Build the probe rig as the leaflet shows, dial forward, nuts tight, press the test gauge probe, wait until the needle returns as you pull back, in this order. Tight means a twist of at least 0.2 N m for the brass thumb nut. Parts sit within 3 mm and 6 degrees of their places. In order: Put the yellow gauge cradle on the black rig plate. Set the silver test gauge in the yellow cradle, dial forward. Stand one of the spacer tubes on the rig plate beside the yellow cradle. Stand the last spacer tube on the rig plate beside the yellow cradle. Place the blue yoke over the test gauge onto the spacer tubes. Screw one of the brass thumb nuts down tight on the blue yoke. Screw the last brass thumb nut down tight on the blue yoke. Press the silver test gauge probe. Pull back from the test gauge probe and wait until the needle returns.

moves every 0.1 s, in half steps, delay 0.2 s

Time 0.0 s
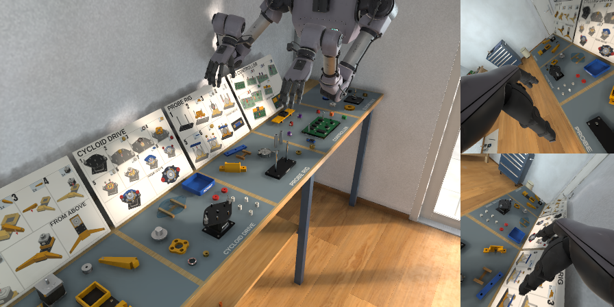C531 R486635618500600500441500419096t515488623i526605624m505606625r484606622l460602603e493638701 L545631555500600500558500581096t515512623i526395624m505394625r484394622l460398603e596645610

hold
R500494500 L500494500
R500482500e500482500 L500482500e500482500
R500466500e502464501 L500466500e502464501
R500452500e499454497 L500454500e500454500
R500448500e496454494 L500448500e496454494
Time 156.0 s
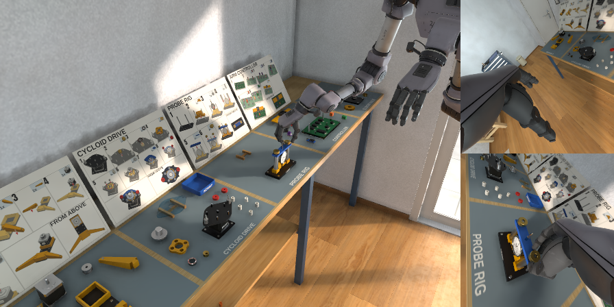C531 R550696595500600500401500484024t515526624i522566625m505564626r489540567l473538559e644639640 L612613485500600500577500563096t515512623i526395624m505394625r484394622l460398603e675627525

Rt500505500i500499500m500500499
Rt501511497i500495498m500494497r500500499
Rt502526491i499488496m500487494r500500497l500500498
Rt504537483i498480492m500480490
Rt505537482i498479492m500480490r500500497l500500497
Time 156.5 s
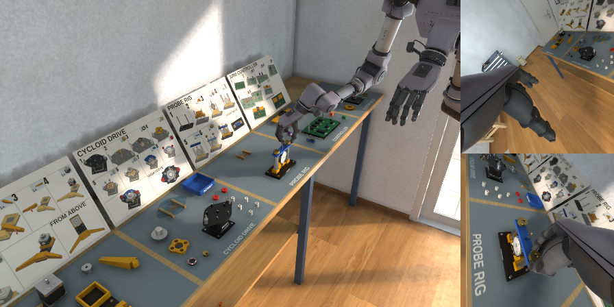C531 R550696595500600500401500484019t515528625i522563625m505562626r489540566l473538559e644639640 L612613485500600500577500563096t515512623i526395624m505394625r484394622l460398603e675627525

Rt506538482i498478491m500480490r500500497
Rt506537482r500500497l500500498
Rr500500497l500500498
Rr500500497l500500498
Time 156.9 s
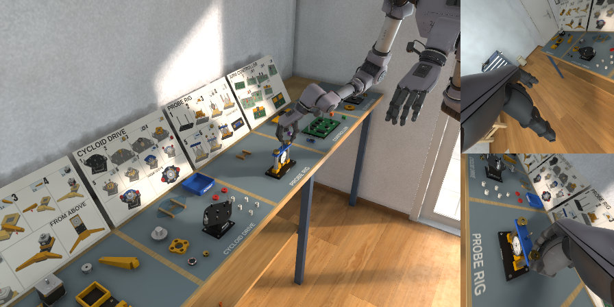C531 R550696595500600500401500484016t514530624i522563625m505560625r489540562l473538556e644639640 L612613485500600500577500563096t515512623i526395624m505394625r484394622l460398603e675627525

hold
R499500497500506500500r500501498l500501498
R499500497500522500500
R499500497500536500500
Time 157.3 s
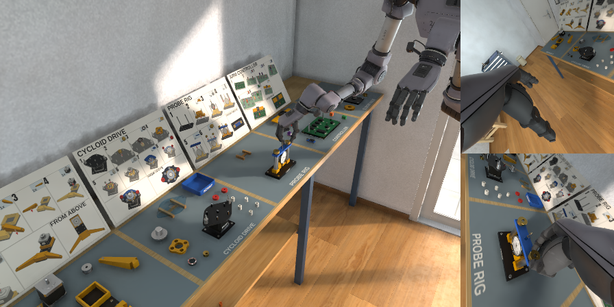C531 R550696595500600500401500485016t514530624i522563625m505560625r489540558l473538554e644639640 L612613485500600500577500563096t515512623i526395624m505394625r484394622l460398603e675627524

R499500497500542500500r500501498l500501499
R500500500500544500500
R500500500500544500500t511538481i498480492r500501499l500501499
R500500500500540500500
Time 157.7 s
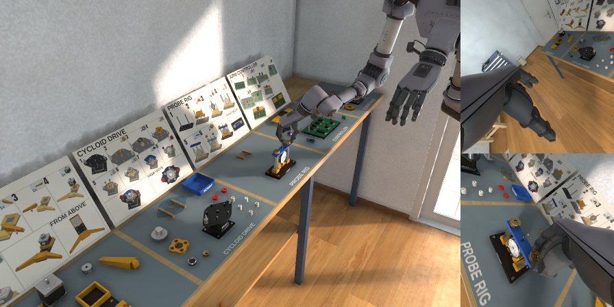C531 R549696595500600499401500515016t511530624i522562625m505560625r488542556l472539552e645640632 L612613485500600500577500563096t515512623i526395624m505394625r484394622l460398603e675627525

R500500500500530500500
R499498497502520501500
R499500497502516501500
R500500500500516500500
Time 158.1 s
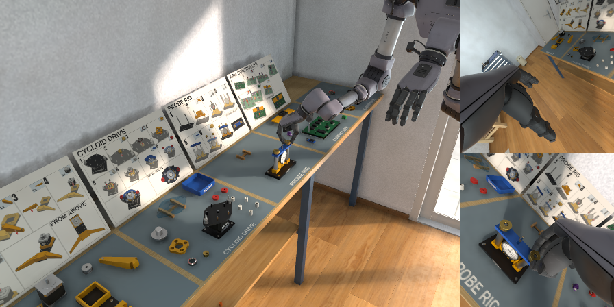C531 R550696595500600499407500536016t511530624i522562625m505560625r488542556l472540551e644641627 L612613485500600500577500563096t515512623i526395624m505394625r484394622l460398603e675627525

R500498500501514498500t512539481r500501500
R500500500501514498500
R500500500500516500500
R500500500500516500500
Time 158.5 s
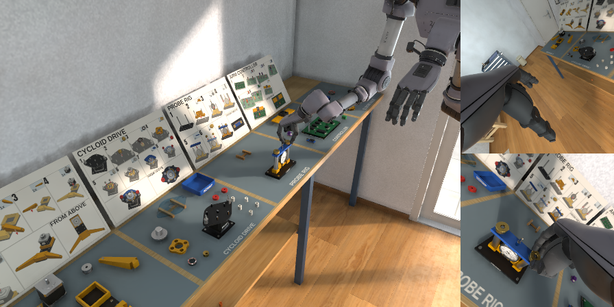C531 R549696595500600500412500547016t513529624i522561625m505560625r488543556l472540551e643641624 L612613485500600500577500563096t515512623i526395624m505394625r484394622l460398603e675627525

R500500500500500500500
hold
hold
hold
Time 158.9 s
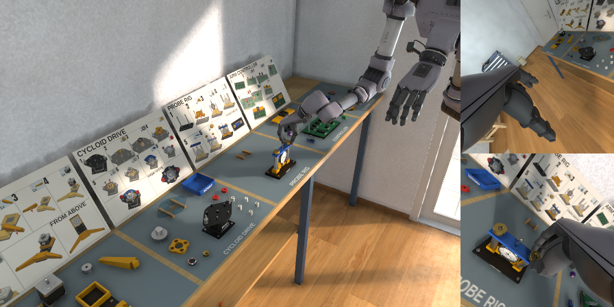C531 R549696595500600500413500549016t514529624i522561625m505560625r488543556l472540551e643641623 L612613485500600500577500563096t515512623i526395624m505394625r484394622l460398603e675627525

hold
R500500500500502500500
R500500500500510500500
R500500500500516500500
R500500500500518500500
R500500500500520500500
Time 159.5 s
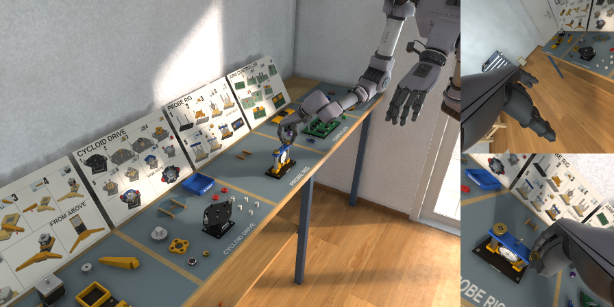C531 R549696595500600500414500551016t514529624i522561625m505560625r488543556l472540551e642641622 L612613485500600500577500563096t515512623i526395624m505394625r484394622l460398603e675627524

R500500500500516500500
R500500500500510500500
R500500500500496500500t512539481
hold
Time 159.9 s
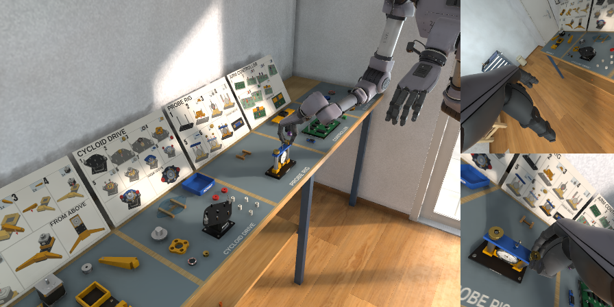C531 R549696595499600500422500562016t513529624i522561625m505561625r488543556l472540551e641641619 L612613485500600500577500563096t515512623i526395624m505394625r484394622l460398603e675627525

hold
hold
hold
Rt506523492i499489496m500489495
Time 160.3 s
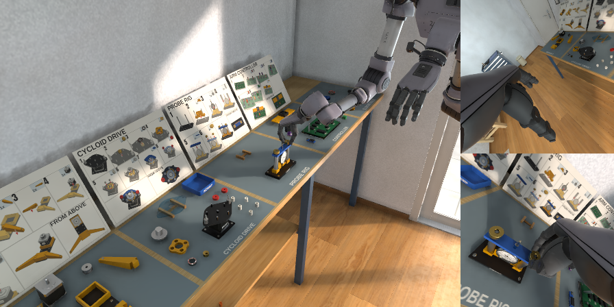C531 R549696595499600500420499559017t515529624i522561625m505561626r488543556l472540551e641641620 L612613485500600500577500563096t515512623i526395624m505394625r484394622l460398603e675627525

Rt500502500i500499500m500499500
Rt500499500i500501500m500501500
hold
Rt501500499i500501499m500500499
Ri500501500m500501500
Rt501497500i500504500m500504500
Rt500494500i501509500m500509499r500498504l500499504
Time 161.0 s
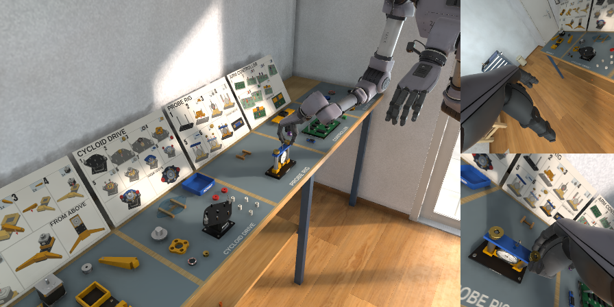C531 R549696595499600500420500560022t515526624i522563625m505563625r488543556l472540551e641641620 L612613485500600500577500563096t515512623i526395624m505394625r484394622l460398603e675627524

Rt500493500i501510500m500510499r500497506l501498505
Rt500496500i501506500m500507500r500497507l500498505
Rr500499505l500499504
Rr500500504l500500503
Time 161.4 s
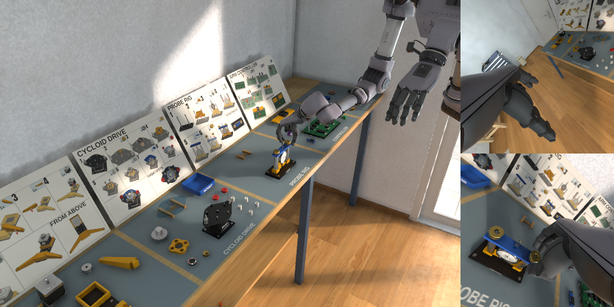C531 R549696595499600500420500560037t515520624i523573625m505572625r489540561l473538555e641641620 L612613485500600500577500563096t515512623i526395624m505394625r484394622l460398603e675627524

R500494500
R500484500l500500501
R500470500
R500452500
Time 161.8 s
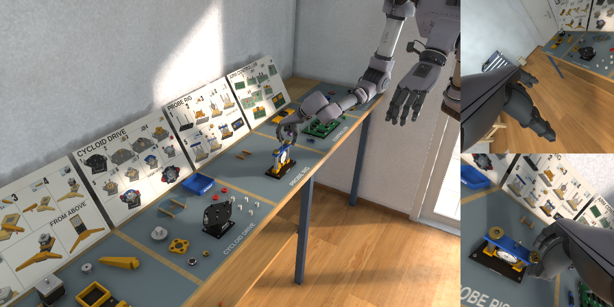C531 R549694595499600500420500560039t515520624i523574625m505574625r489540566l473538559e641641620 L612613485500600500577500563096t515512623i526395624m505394625r484394622l460398603e675627524

R500448500
R500458500
R500476500
hold
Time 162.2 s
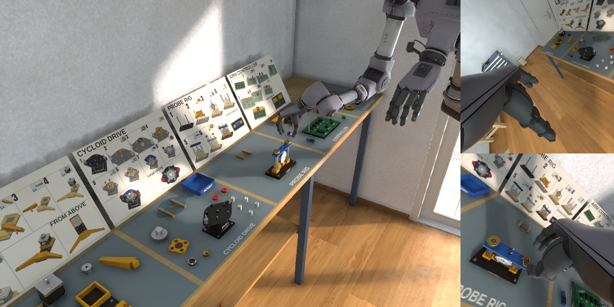C531 R549685595499600500420500560039t515520624i523574625m505574625r489540566l473537559e641641621 L612613485500600500577500563096t515512623i526395624m505394625r484394622l460398603e675627524

R500498500
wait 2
Rt503502501i500503501
Rt524513499i502516500m500510502r500499505l500500501
Rt546534488i504539494m500532503r500506530l500499512
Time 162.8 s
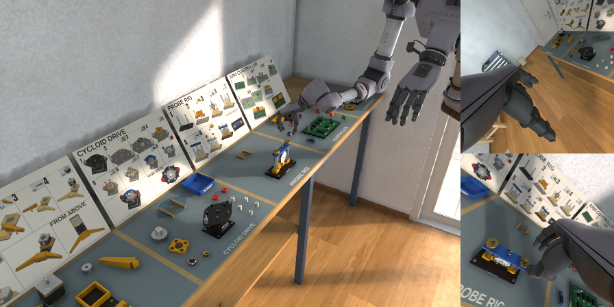C531 R549683595499600500420500560039t516520624i523574625m505574625r489540566l473537559e641641621 L612613485500600500577500563096t515512623i526395624m505394625r484394622l460398603e675627524

Rt547553471i506556479m500563488r497544553l496521539
Rt522561458i505548473m500562477r492596530l487564537
Rt492552462i503526481m500540477r491595496l483580510
Ri501511490m500516487l488556489
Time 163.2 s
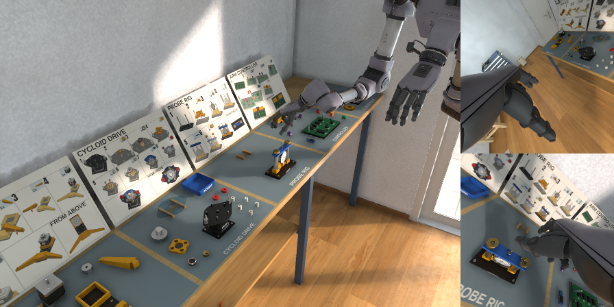C531 R549683595499600500420500560047t570563605i528625613m505625622r487565615l472546591e641641621 L612613485500600500577500563096t515512623i526395624m505394625r484394622l460398603e675627525

Rt493508495i500501500m500501499r499510492l495522487
Rt499493506i498480517m500479515r501493506l499506495
Rt495480512i494448530m500431518r505455520l503485510
Rt484468511i492420522m500403484r508415499l512446513
